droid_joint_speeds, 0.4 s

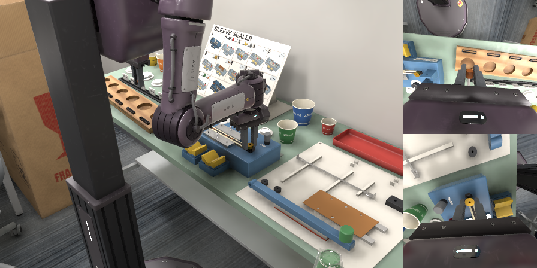R joints -19 5 -7 106 -35 -85 -32, 327 -157 82, 0 0 -100, -97 25 0, 21. L joints 52 83 -92 132 -61 -28 128, 248 296 183, 0 0 -100, 5 100 0, 17. Torso joints 947. Base. Camera -479 -870 779, 56 65 -52, 73 -68 -6

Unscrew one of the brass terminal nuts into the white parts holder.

[0.07, 0.02, 0.08, -0.05, -0.70, 0.04, -0.83, 1.00, 0.00, 0.01, 0.00, 0.01, 0.01, 0.00, 0.00, 1.00, 0.000, 0.000, 0.000, 0.000]
